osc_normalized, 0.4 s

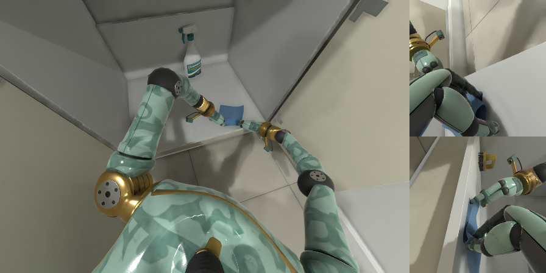R 530 44 20, 60 42 -69, -32 91 28, 0, tips 12 38 104, 13 51 105, 5 38 53. L 479 155 16, 43 12 -90, 0 99 13, 30, tips 13 -10 105, 12 -69 106, 5 -37 63. Camera 111 31 577, 42 22 -88, 47 -89 0

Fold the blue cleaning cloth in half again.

[0.007, -0.013, 0.001, 0.000, 0.000, 0.000, 1.00, -0.008, -0.024, 0.010, -0.004, 0.013, 0.009, 0.000, 0.000, 0.007, 0.005, -0.002, -0.001, 0.000, 0.000, 0.000, 0.25, 0.000, 0.000, 0.000, 0.000, 0.000, 0.000, 0.000, 0.000, 0.000]
